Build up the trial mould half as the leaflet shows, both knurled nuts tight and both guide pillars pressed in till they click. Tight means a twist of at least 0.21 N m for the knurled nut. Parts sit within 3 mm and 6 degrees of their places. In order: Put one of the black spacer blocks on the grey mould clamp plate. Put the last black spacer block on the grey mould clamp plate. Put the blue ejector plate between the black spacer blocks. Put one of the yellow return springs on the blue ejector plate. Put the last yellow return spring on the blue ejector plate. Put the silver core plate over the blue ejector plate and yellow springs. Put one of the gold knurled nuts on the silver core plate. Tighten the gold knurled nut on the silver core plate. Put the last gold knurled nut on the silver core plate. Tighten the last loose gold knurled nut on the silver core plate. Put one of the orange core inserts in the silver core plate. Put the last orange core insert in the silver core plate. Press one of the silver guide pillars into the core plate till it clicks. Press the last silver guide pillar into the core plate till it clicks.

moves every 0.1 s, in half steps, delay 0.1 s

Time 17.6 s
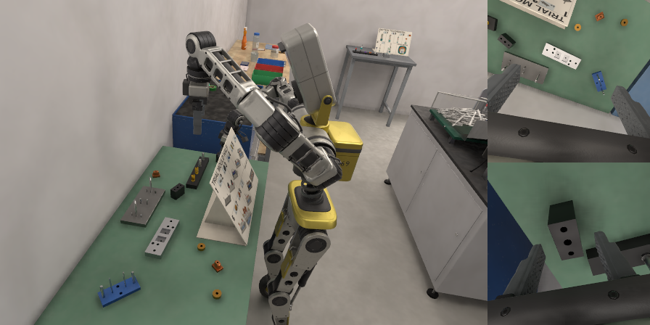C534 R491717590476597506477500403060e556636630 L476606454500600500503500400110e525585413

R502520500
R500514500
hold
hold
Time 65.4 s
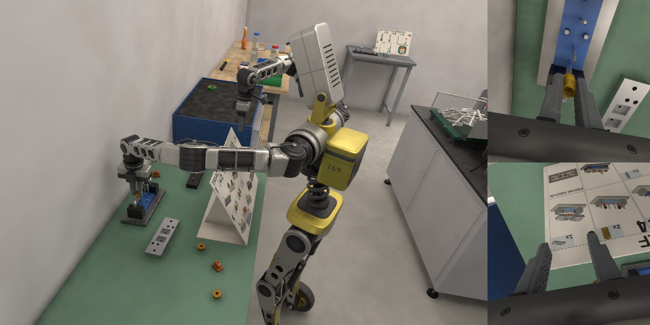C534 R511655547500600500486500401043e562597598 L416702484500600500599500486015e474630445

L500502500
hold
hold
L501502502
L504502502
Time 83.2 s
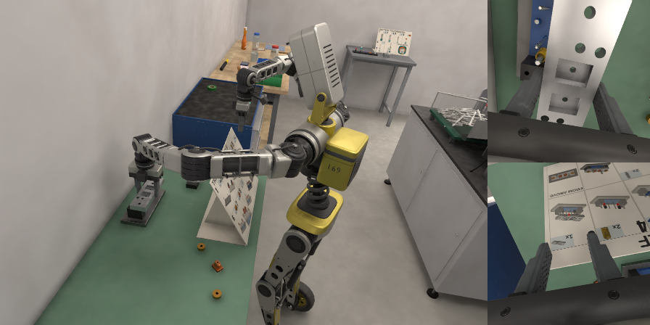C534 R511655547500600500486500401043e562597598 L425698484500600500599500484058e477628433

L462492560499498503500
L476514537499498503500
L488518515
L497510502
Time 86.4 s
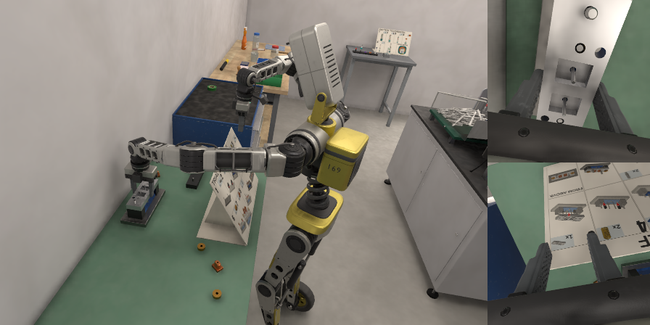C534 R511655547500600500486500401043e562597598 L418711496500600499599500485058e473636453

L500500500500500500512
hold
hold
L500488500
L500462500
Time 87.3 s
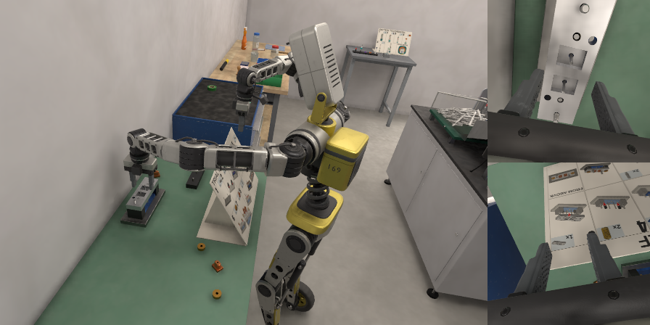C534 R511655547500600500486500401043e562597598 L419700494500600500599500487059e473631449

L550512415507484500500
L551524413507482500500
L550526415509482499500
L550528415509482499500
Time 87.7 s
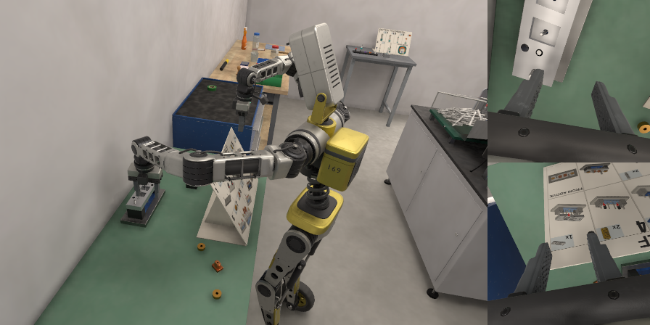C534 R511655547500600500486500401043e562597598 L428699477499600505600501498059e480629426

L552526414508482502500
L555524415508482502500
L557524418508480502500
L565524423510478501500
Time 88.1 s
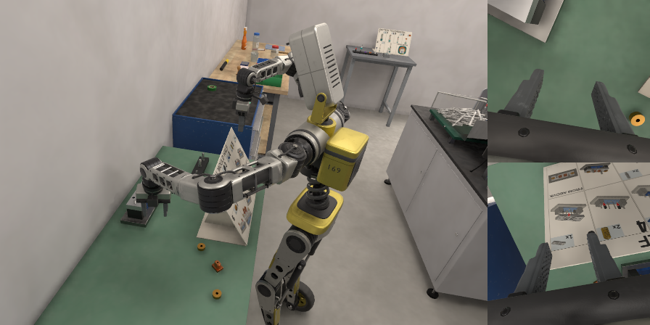C534 R511655547500600500486500401043e562597598 L439705458496599512599502512059e494633406

L574522434510480501500
L584524446508484502500
L591524468507486500500e593516457
L597520495506488498500e584514468
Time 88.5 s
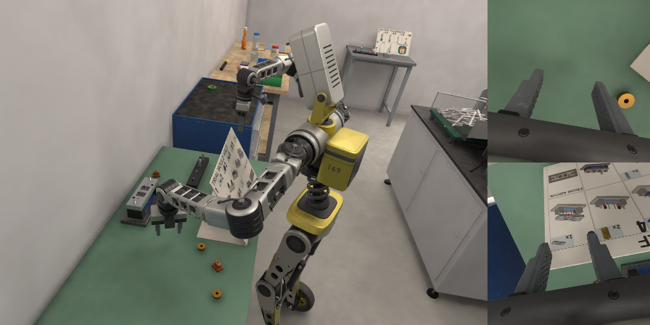C534 R511655547500600500486500401043e562597598 L455710444493598518596502527059e514637391

L596518512506490498500e574514479
L592522517506490498500
L570528512504490500500
L539536506
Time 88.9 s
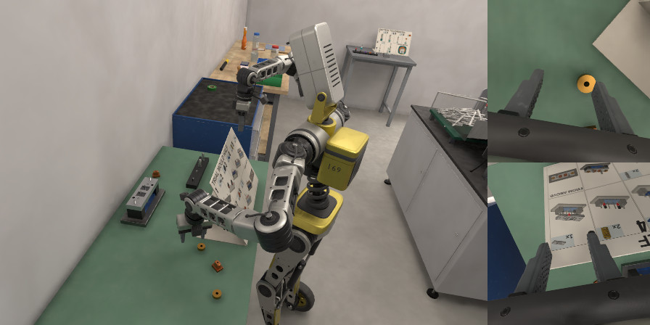C534 R511655547500600500486500401043e562597598 L476715444491597522594501535059e531640386

L516530502
hold
L501504497
hold
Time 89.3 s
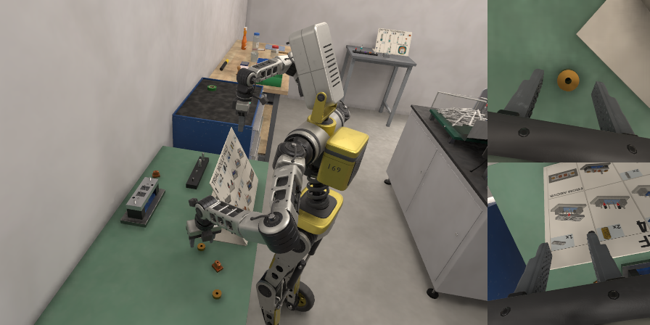C534 R511655547500600500486500401043e562597598 L481720445491597522593500537059e533639385

L500500500
L498508501
L499520503
L501528502
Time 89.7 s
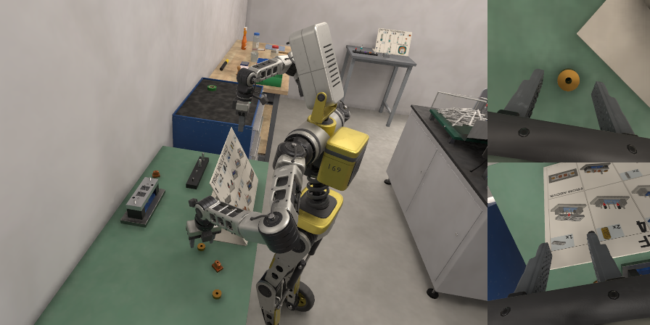C534 R511655547500600500486500401043e562597598 L481721445491597522593500537059e532639386

L502526499e479490504
L500518500e482488505
hold
hold
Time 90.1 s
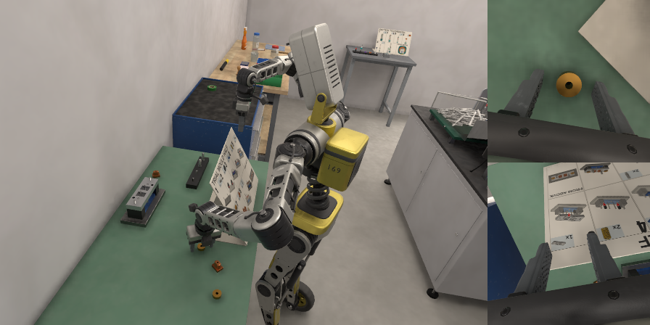C534 R511655547500600500486500401043e562598598 L481726445491597522593500537059e528638386

hold
L500500500500500500460
L500500500500500500460
L500500500500500500460
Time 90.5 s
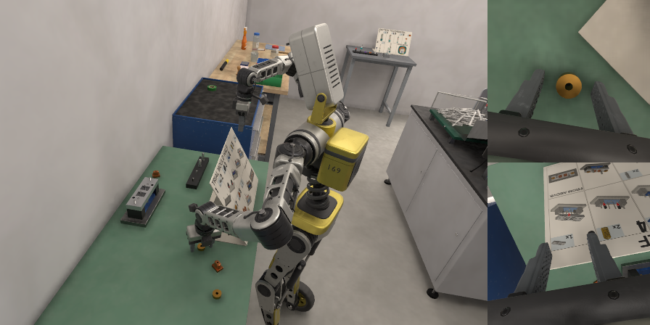C534 R511655547500600500486500401043e562597598 L481726445491597522593500537041e528637386

L500500500500500500472
hold
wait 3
L502476499
L502452499
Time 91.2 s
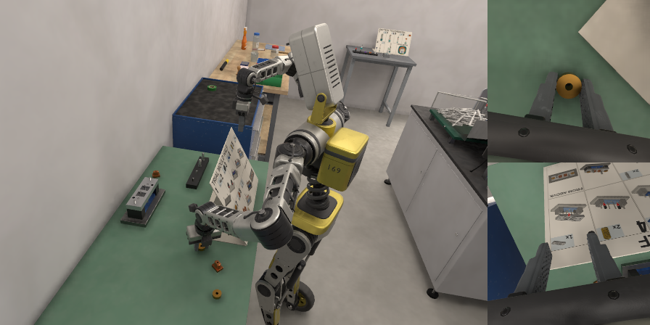C534 R511655547500600500486500401043e562598598 L481726445491597522593500537028e528637386

L502442499
L502446499
L500466500
hold
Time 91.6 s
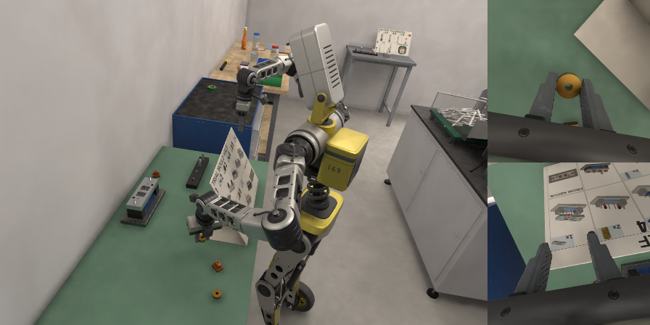C534 R511655547500600500486500401043e562598598 L481714445491597522593500537028e534636385

hold
hold
hold
L500476500e512508500
L500450500e521510499
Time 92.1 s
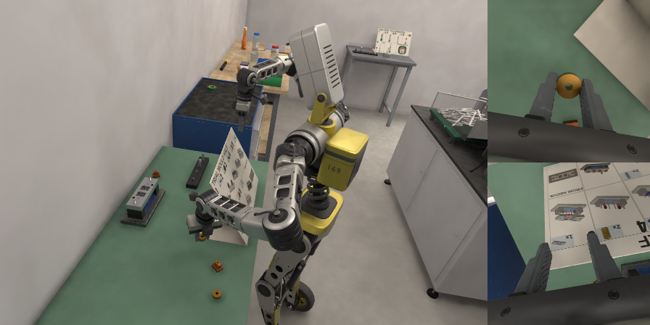C534 R511655547500600500486500401043e562598598 L481713445491597522593500537028e535636385

L499424498
L499408498
L500398500e510506501
L500396500e500506500
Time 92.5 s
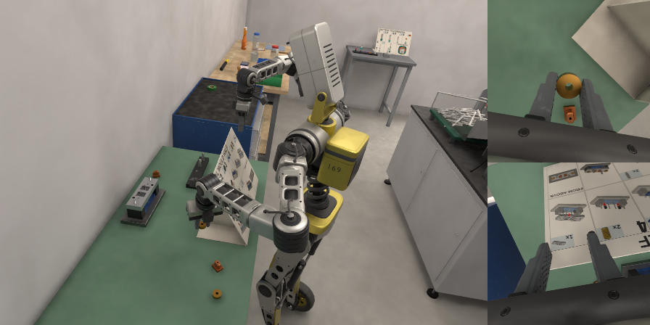C534 R511655547500600500486500401043e562597598 L481699445491597522593500537028e539637384

L498394501e487504501
L499394503e475506502
L498392504e463498505
L499394506e450496508
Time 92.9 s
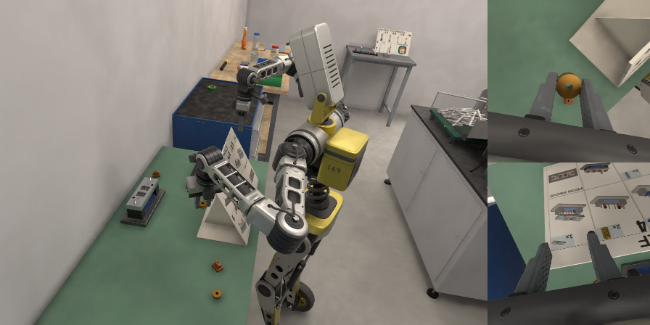C534 R511655547500600500486500401043e562597598 L481675445490597522593501537028e538638385

L486396516
L472408530501502497500
L453434552501504497500
L438460571500506500500
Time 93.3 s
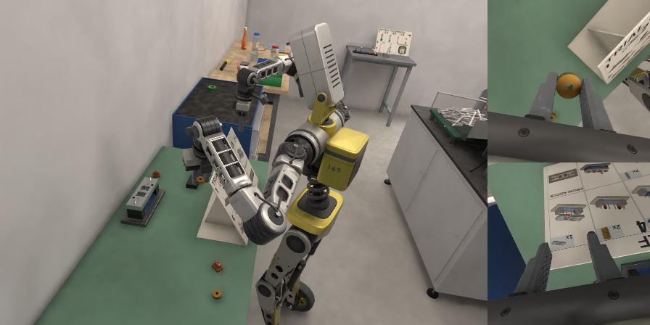C534 R511655547500600500486500401043e562597598 L477652449492597522593500536028e524636388

L431482578500506500500
L429492579501506502500
L429498579501506502500
L429498581501506502500
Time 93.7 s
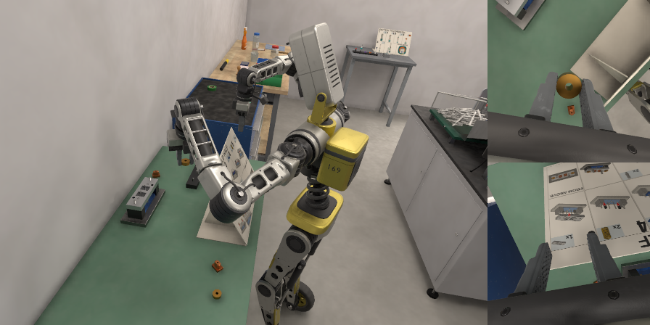C534 R511655547500600500486500401043e562597598 L463648466493597523595499532028e502631399

L429500581501506502500e432482572
L427502583499506503500
L427500583499506503500
L427502583501506502500
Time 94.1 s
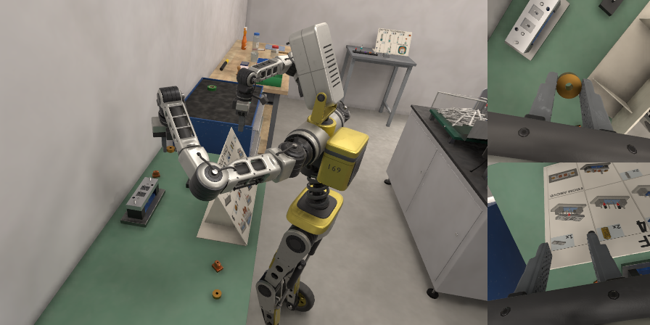C534 R511655547500600500486500401043e562597598 L447648484494597523596499527028e487628415

L427500583501506502500
L426498581501506502500
L426496581501506502500
L427502575499506503500
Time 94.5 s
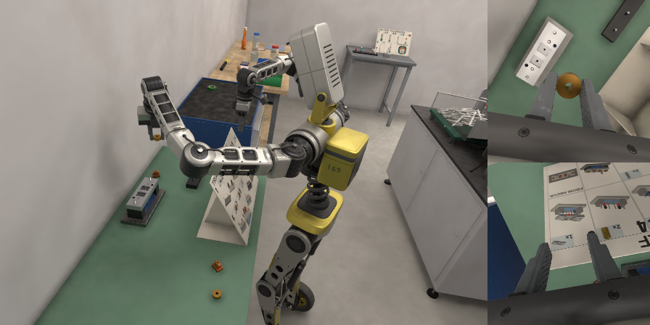C534 R511655547500600500486500401043e562597598 L432648502496597523597499523028e477625435

L438524563499506503500
L452548547
L470570524501502502500
L485582507
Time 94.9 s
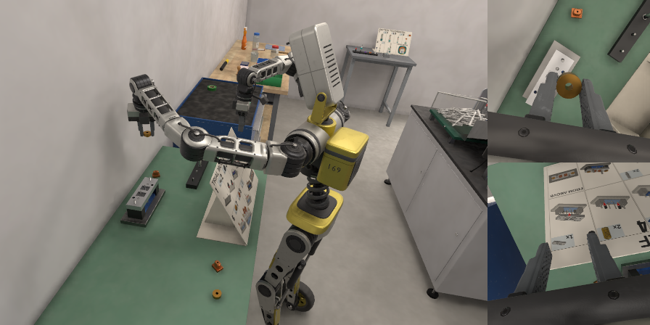C534 R511655547500600500486500401043e562597598 L421655514496597523598499519028e473624455

L494588499
L499588498
L499588498
L500590500
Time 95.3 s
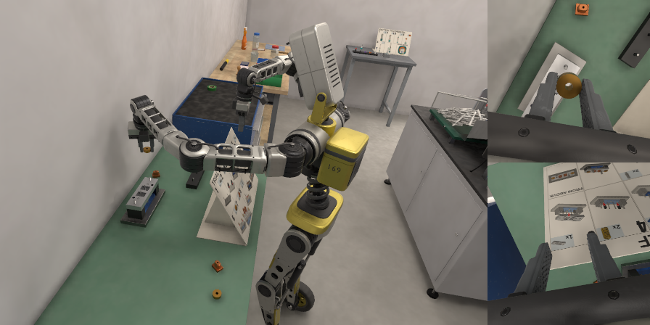C534 R511655547500600500486500401043e562597598 L420674515496597524598499519028e473633453

L501588502
L503584501
L503572501
L503556498
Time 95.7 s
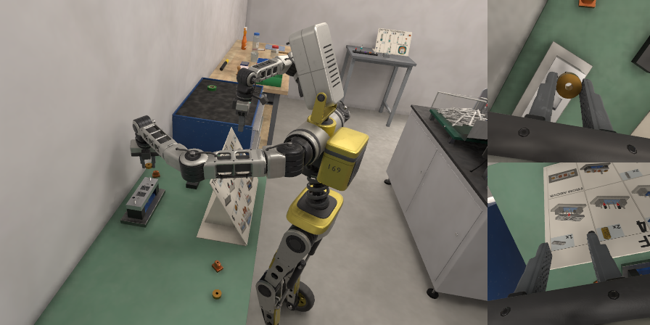C534 R511655547500600500486500401043e562597598 L420693515496597523598499519028e473641451

L502534499
L499520498
L500510500
L502508499
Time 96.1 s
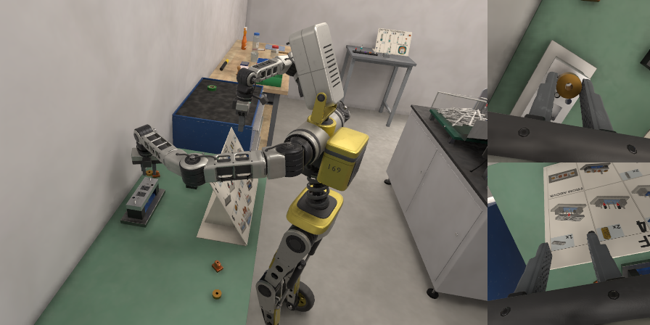C534 R511655547500600500486500401043e562597598 L420700515496597524598499519028e474645451

hold
hold
hold
L500502500
L500506500
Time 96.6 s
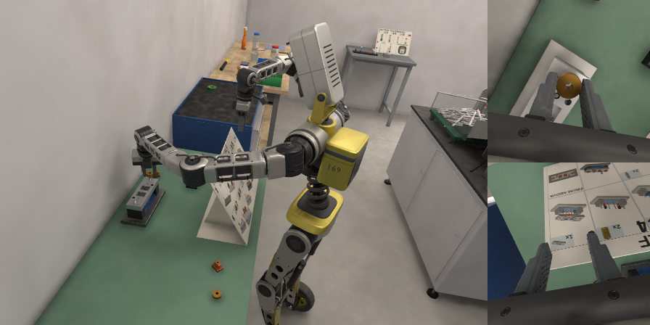C534 R511655547500600500486500401043e562597598 L420700514496597524598499519028e474645451

L500512500
L500512500
L500514500
L500512500
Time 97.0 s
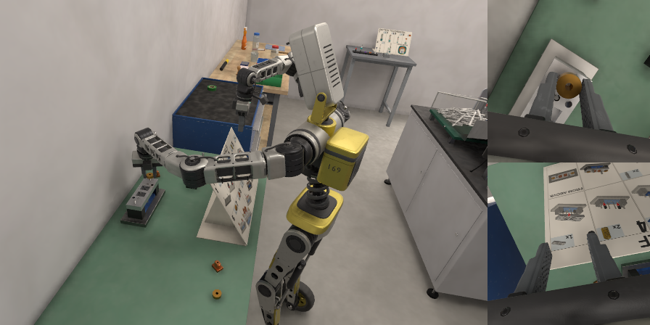C534 R511655547500600500486500401043e562597598 L420703514496597524598499519028e474646451

L500508500
hold
L500500500499500503500
hold
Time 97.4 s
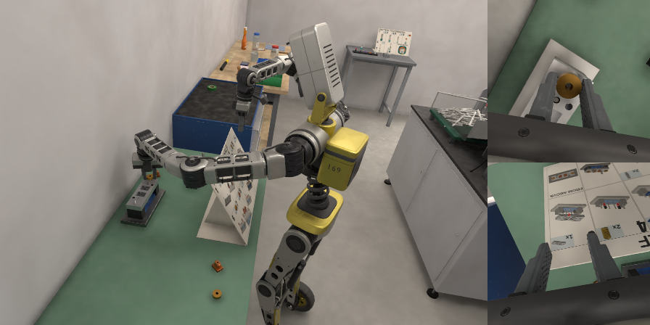C534 R511655547500600500486500401043e562597598 L420704514496597524598499519028e474647451

hold
L500500500500500500514
L500500500500500500510
hold
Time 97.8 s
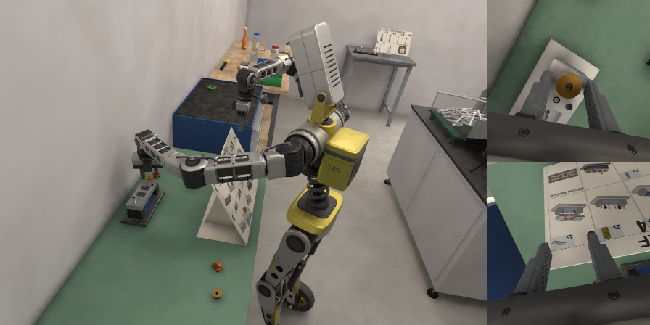C534 R511655547500600500486500401043e562597598 L420704514496597524598500519042e474647451

hold
hold
L500500500493500500500
L500500500486500497500
L500498500481500496500
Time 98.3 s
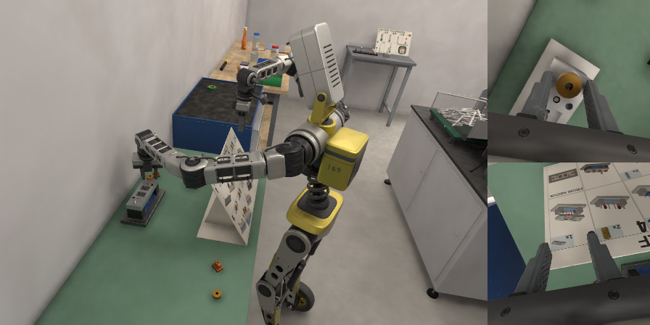C534 R511655547500600500486500401043e562597598 L420704514496598522598500519038e474647452

L499498498475500495500
L501498497476500496500
L502498499482500497500
L500502500487500499500
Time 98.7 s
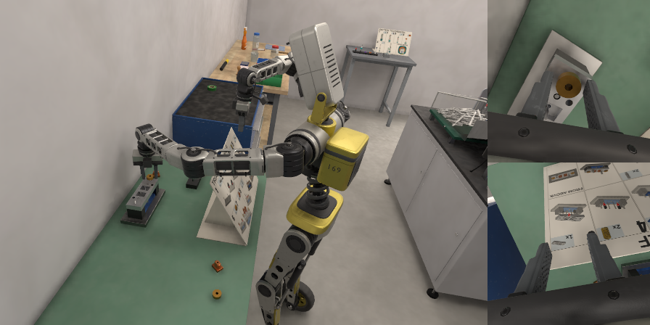C534 R511655547500600500486500401043e562597598 L420704514499600506598500519038e473644462

L500504500
hold
L499502498
hold
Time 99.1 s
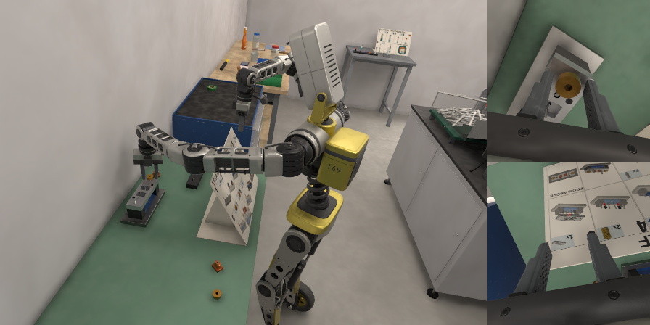C534 R511655547500600500486500401043e562597598 L420704514500600500598500519038e473644465

hold
hold
hold
L500500500500496500500
L500500500500494500462
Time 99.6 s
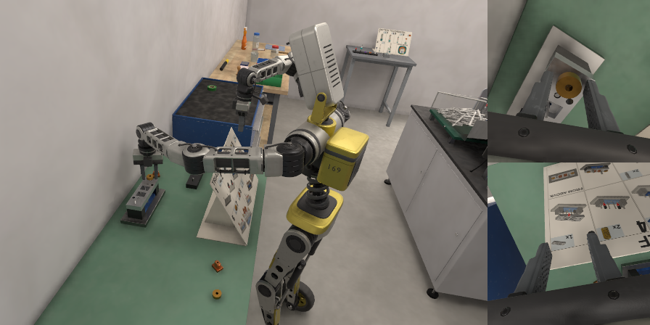C534 R511655547500600500486500401043e562597598 L420705514500600500598500519038e474644465

hold
hold
hold
L500500500500506500500
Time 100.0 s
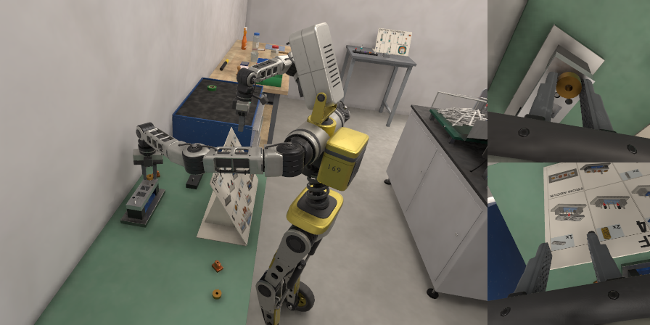C534 R511655547500600500486500401043e562597598 L420705514500600500598500521028e474644465

L500500500500540500500
L500502500500578500500
L500502500500596500500
L500502500500598500500
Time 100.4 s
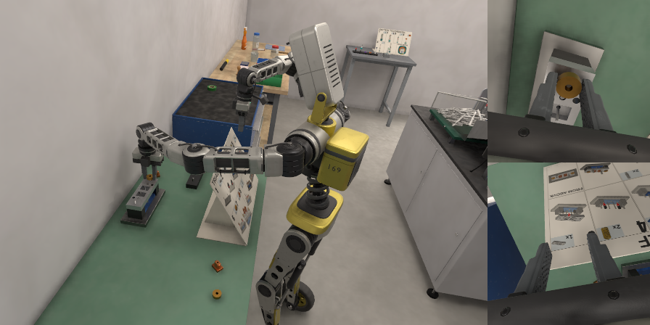C534 R511655547500600500486500401043e562597598 L420705514500600500600500492028e473644465

L500502500500598500500
L499502498500598500500
L500502500500598500500
L500502500498600501500
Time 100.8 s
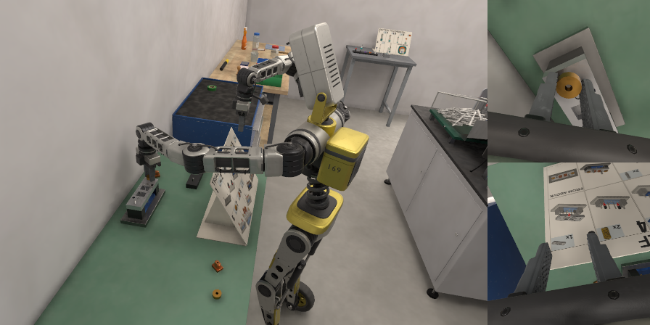C534 R511655547500600500486500401043e562597598 L420705514500600500561500421028e473644465

L500504500500600500500
L500504500500598500500
L500504500500598500500
L500502500500592500500
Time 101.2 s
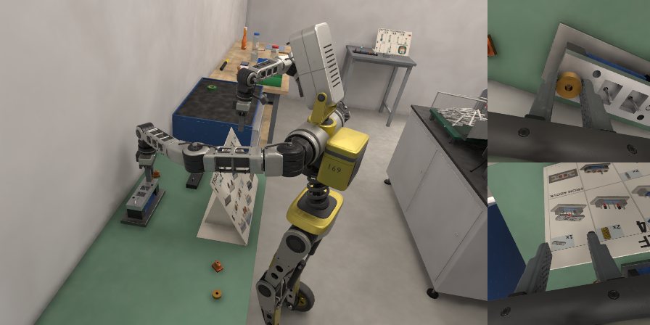C534 R511655547500600500486500401043e562597598 L420705514500600500492500400028e473643465

L500502500500558500500
L500502500500522500500
hold
hold
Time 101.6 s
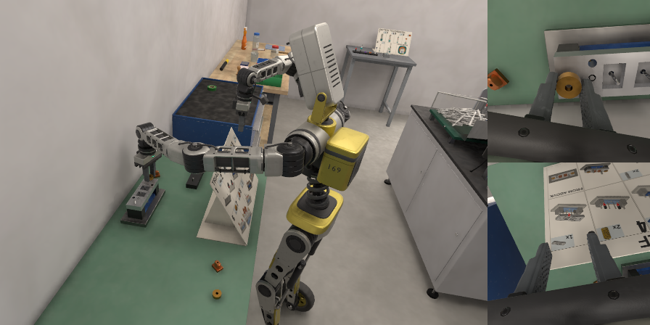C534 R511655547500600500486500401043e562597598 L420705514500600500458500409028e473643465

L500502500500498500514
L500502500500498500510
hold
hold
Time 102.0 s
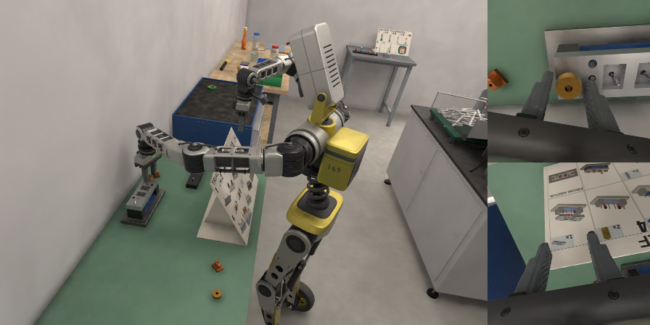C534 R511655547500600500486500401043e562597598 L420705514500600500458500409038e473643465

L500500500500494500500
L500500500500460500500
L500498500500422500500
L500498500500404500500
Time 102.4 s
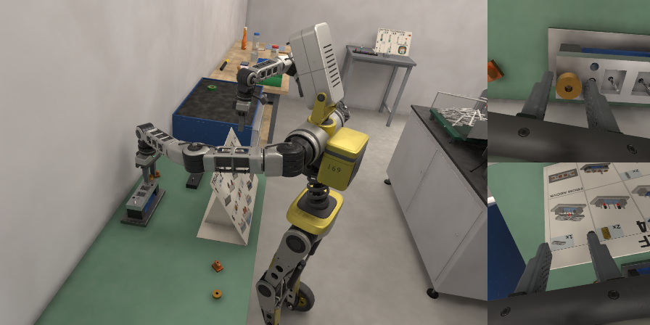C534 R511655547500600500486500401043e562597598 L420705514500600500478500402038e473643465

L499500498500402500500
L499500498500402500500
L500500500500402500500
L500498500500402500500
